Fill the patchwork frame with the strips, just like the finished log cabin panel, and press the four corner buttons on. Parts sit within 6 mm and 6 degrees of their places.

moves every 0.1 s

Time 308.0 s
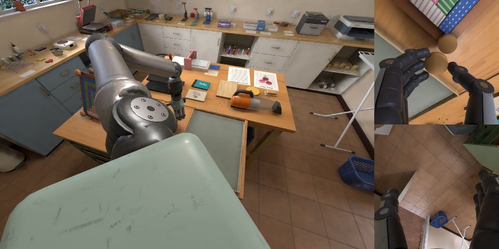C552 R616570189500600500456500590126t500425645i523574647m500574647r477574647e567487132 L484658396502600497463504593036t500527645i523480646m500473647r477480646e435545363 E564552

L439497519500496500500e477486484
L437496519500497500500e479487484
L435497517500497500500
L435497516500496500500
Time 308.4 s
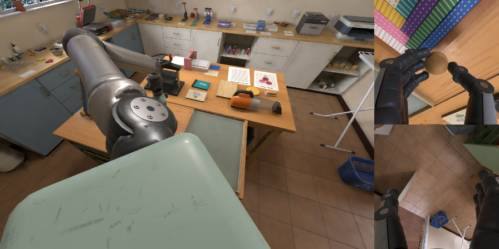C552 R616570189500600500456500590126t500425645i523574647m500574647r477574647e567488132 L457656404502600497458504591036t500527645i523480646m500473647r477480646e426540356 E564552

L437495517500496500500
L438495517501496500500
L438495518501496501500
L438496518500497501500
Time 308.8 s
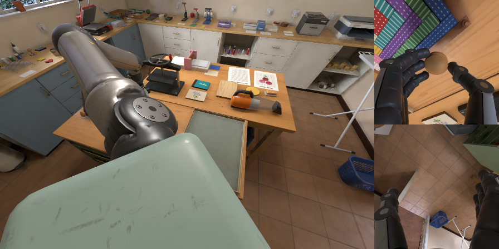C552 R616570189500600500456500590126t500425645i523574647m500574647r477574647e567488132 L430654412502600497453504588036t500527645i523480646m500473647r477480646e424537353 E564552

L438499518500497500500
L451503514500497500500
L475509507
L494511501
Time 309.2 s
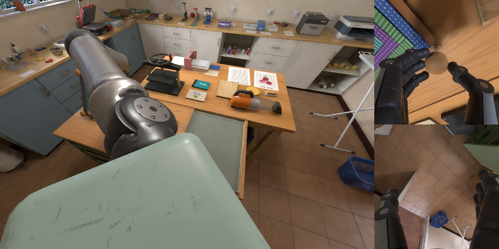C552 R616570189500600500456500590126t500425645i523574647m500574647r477574647e567488132 L413656417502600496450504587036t500527645i523480646m500473647r477480646e427541356 E564552

L501506499
hold
hold
L500501499
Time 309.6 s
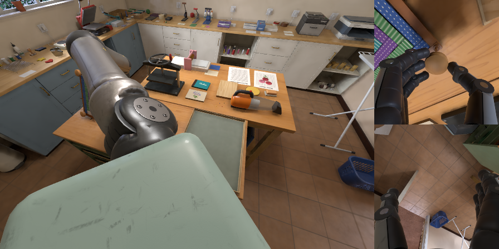C552 R616570189500600500456500590126t500425645i523574647m500574647r477574647e567488132 L413657417502600497450504587036t500527645i523480646m500473647r477480646e427542357 E564552

L499508498
L497520496
L497525496501500500500
L499521498
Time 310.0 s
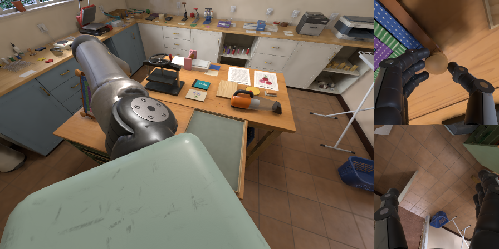C552 R616570189500600500456500590126t500425645i523574647m500574647r477574647e567488132 L412665416502600497450503587036t500527645i523480646m500473647r477480646e428545358 E564552

L499512499
L500505499
hold
hold
hold
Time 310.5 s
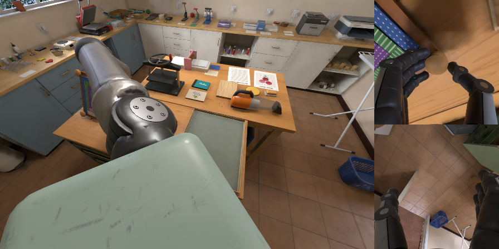C552 R616570189500600500456500590126t500425645i523574647m500574647r477574647e567488132 L412667416502600497450503587036t500527645i523480646m500473647r477480646e429547358 E564552

hold
hold
L499500499e497503498
hold
hold
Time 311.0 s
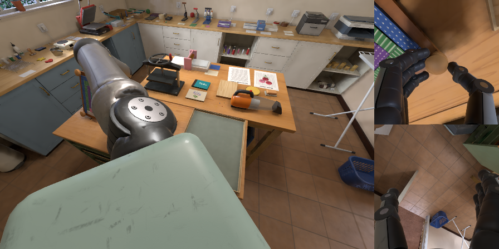C552 R616570189500600500456500590126t500425645i523574647m500574647r477574647e567487132 L412666416502600498450503587036t500527645i523480646m500473647r477480646e428547358 E564552

hold
hold
L500502498
L501503498
L501504498
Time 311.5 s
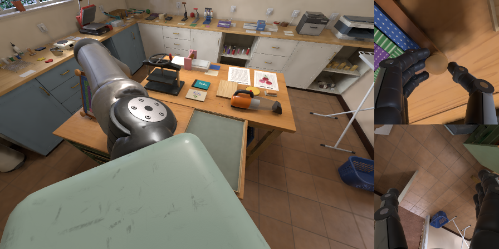C552 R616570189500600500456500590126t500425645i523574647m500574647r477574647e567487132 L412667416502600497450503587036t500527645i523480646m500473647r477480646e428547358 E564552

L501505499
L501505499
L501505499
L500505499
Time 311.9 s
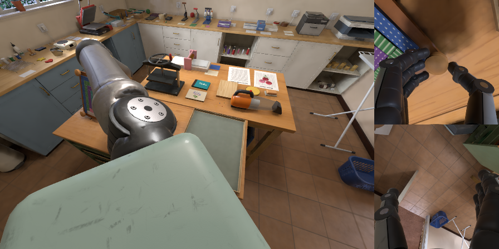C552 R616570189500600500456500590126t500425645i523574647m500574647r477574647e567487132 L413669416502600498450503587036t500527645i523480646m500473647r477480646e429548358 E564552

L500507499
L500507500
L500506499
hold
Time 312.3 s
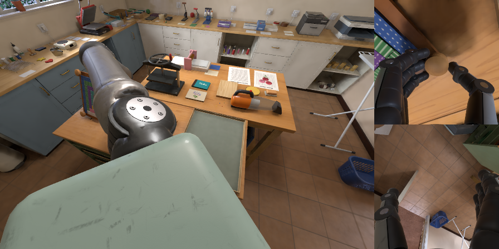C552 R616570189500600500456500590126t500425645i523574647m500574647r477574647e567487132 L413671416502600497450503587036t500528645i523480646m500474646r477480646e430549359 E564552

hold
hold
L501500499t500493499
L501498500m500507499
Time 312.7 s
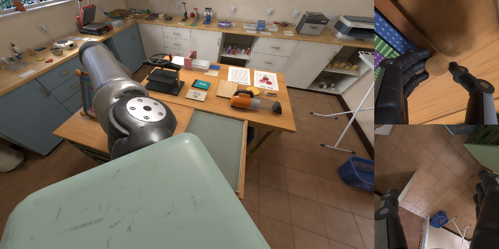C552 R616570189500600500456500590126t500425645i523574647m500574647r477574647e567487132 L413671416502600497450503587036t500528645i523480646m500474646r477480646e430549359 E564552

L501497500m500508499
L500496499m500508498
L501495499t500494499m500508498
L500496499t500495499i500499500m500506498r500499500
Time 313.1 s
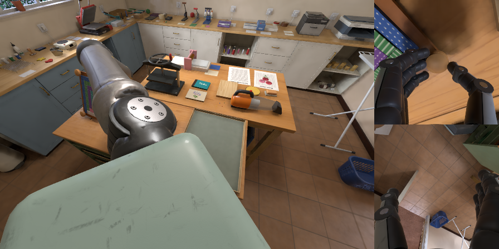C552 R616570189500600500456500590126t500425645i523574647m500574647r477574647e567487132 L413669416502600498450503587034t500527645i523480646m500476646r477480646e429548358 E564552

L500498499t500496499m500505499
L500500499t500497499i500498500m500503499r500498500
Lt500499499m500501500
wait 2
L500501498t500499500
L501500498t500500501m500499500
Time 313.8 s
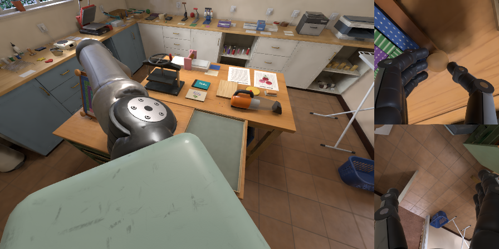C552 R616570189500600500456500590126t500425645i523574647m500574647r477574647e567487132 L413669416502600497450503587032t500527645i523478646m500477646r477478646e429548358 E564552

L500500498
L499499499t500501500i500499500m500498500r500499500
L499494500i500498500m500498500r500498500
L499488500t500503499i500496500m500496500r500496500
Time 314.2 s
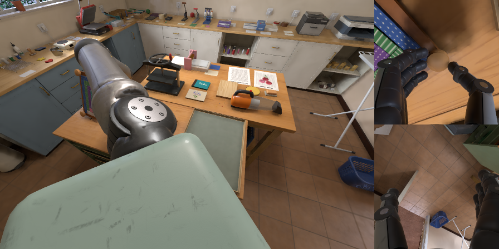C552 R616570189500600500456500590126t500425645i523574647m500574647r477574647e567487132 L413667415502600497450503587035t500528645i523477646m500476646r477478646e428547358 E564552

L499482499t500506499i500492500m500493500r500492500
L499479498t500507500i500490501m500492501r500490501
L499486498m500493500
Lm500496500r500495500
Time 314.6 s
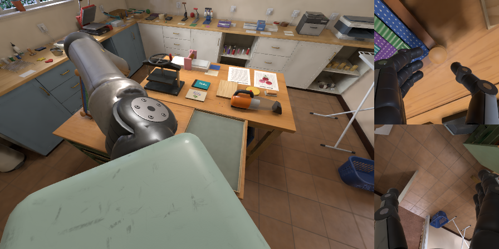C552 R616570189500600500456500590126t500425645i523574647m500574647r477574647e567487132 L412660415502600498450503587048t500534645i523468647m500468647r477468647e426542356 E564552

L501501500
Li500499500
hold
hold
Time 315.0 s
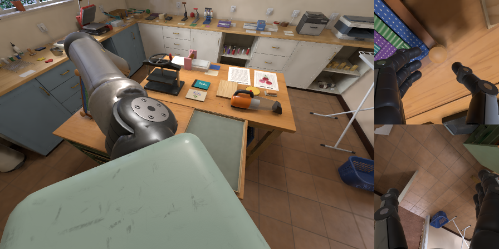C552 R616570189500600500456500590126t500425645i523574647m500574647r477574647e567487132 L413660415502600497450503587051t500535645i523467647m500467646r477466646e426542356 E564552

L506483481500497500500t500503500i500496500m500496500r500497500
L512465463500495500500t500507500i500493500m500493500r500493500
L513458453501495501500t500510500i500490500m500490500r500490500e465462455
L515462451501495500500t500512500i500489500m500489500r500489500
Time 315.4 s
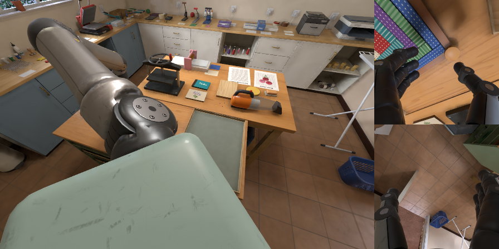C552 R616570189500600500456500590126t500425645i523574647m500574647r477574647e567487132 L417649403501600498446502584062t500540645i523461647m500461646r477461646e416531343 E564552

L515465452500495500500i500491500m500491500r500491500
L515466454500494500500
L514469453500494500500
L512474452500494500500r500499500
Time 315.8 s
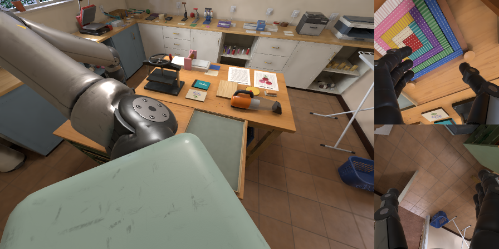C552 R616570189500600500456500590126t500425645i523574647m500574647r477574647e567487132 L423634383501600500439501579078t500549645i523452647m500452646r477452646e407518324 E564552

L507484466
L504493483499498499500
L502498492
L501499494499499500500e497501494
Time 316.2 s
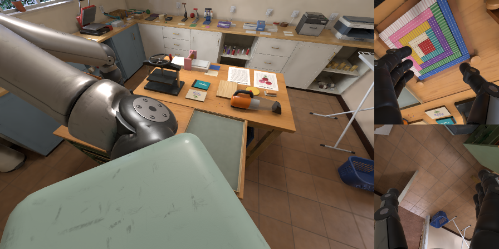C552 R616570189500600500456500590126t500425645i523574647m500574647r477574647e567488132 L425629373501600500436501577079t500549645i523452647m500452646r477452646e405514316 E564552

L502499492e497501493
L502498492500499500500e499499494
L502498492e500496494
L502498492500499500500e500495494
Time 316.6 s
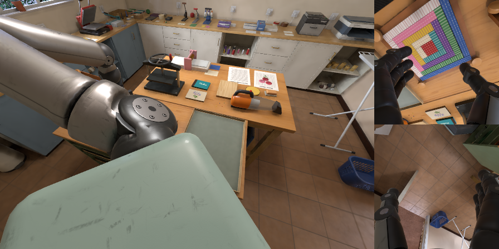C552 R616570189500600500456500590126t500425645i523574647m500574647r477574647e567487132 L426628370501600499435501576079t500549645i523452647m500452646r477452646e405513313 E564552

L502498494501499500500e511480501
L502499495501499500500e529457513
L502498492500499500500e546446523
L503497490e548454524
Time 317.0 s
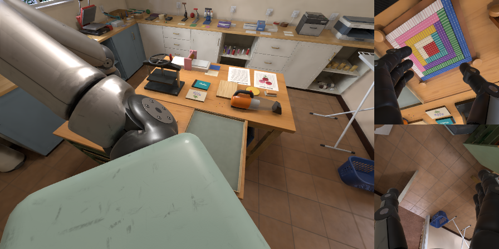C552 R616570189500600500456500590126t500425645i523574647m500574647r477574647e567488132 L427627367500600500433500575079t500549645i523452647m500452646r477452646e416498317 E564552

L503498491e540468519
L502498491500499499500e538476517
L502497487500498499500e547476522
L503496483500498500500e556478527
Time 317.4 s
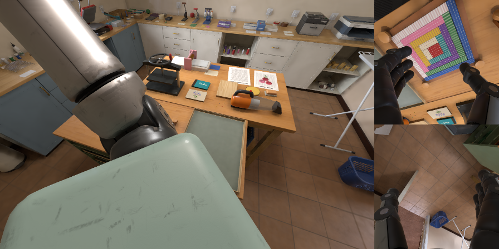C552 R616570189500600500456500590126t500425645i523574647m500574647r477574647e567487132 L428625363501600500432501574079t500549645i523452647m500452646r477452646e435486326 E564552

L505496480501498500500e556484527
L507497480501497500500e550492524
L505496480e544497521
L503497485500498499500e529500514
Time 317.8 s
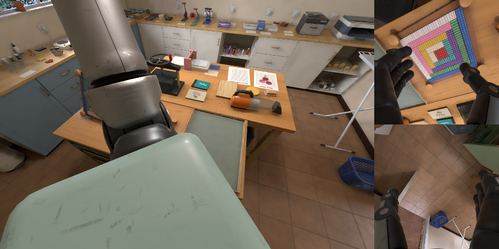C552 R616570189500600500456500590126t500425645i523574647m500574647r477574647e567488132 L430623354500600500430500571079t500549645i523452647m500452646r477452646e457481337 E564552

hold
hold
hold
L499501499
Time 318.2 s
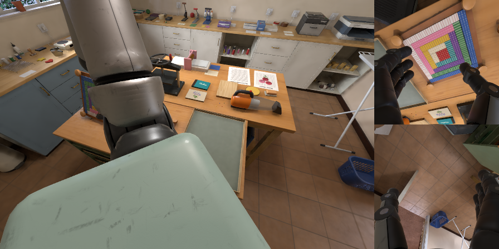C552 R616570189500600500456500590126t500425645i523574647m500574647r477574647e567488132 L431623352500600500429500570079t500549645i523452647m500452646r477452646e460481338 E564552

hold
L499502499
hold
hold
hold
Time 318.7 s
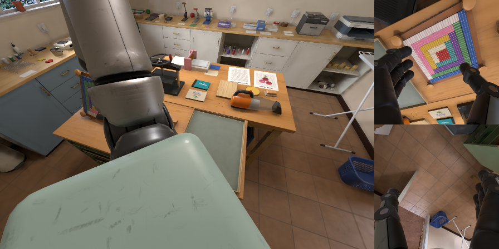C552 R616570189500600500456500590126t500425645i523574647m500574647r477574647e567488132 L431623352501600500429500570079t500549645i523452647m500452646r477452646e460482338 E564552

hold
hold
hold
hold
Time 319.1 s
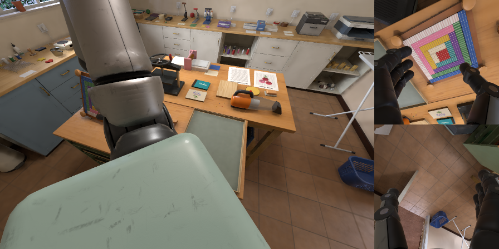C552 R616570189500600500456500590126t500425645i523574647m500574647r477574647e567488132 L431623352501600500429500570079t500549645i523452647m500452646r477452646e460482338 E564552

hold
hold
hold
hold
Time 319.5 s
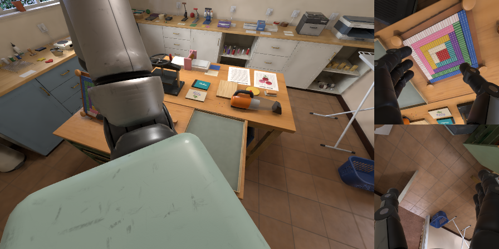C552 R616570189500600500456500590126t500425645i523574647m500574647r477574647e567488132 L431623352501600500429500570079t500549645i523452647m500452646r477452646e460482338 E564552

done
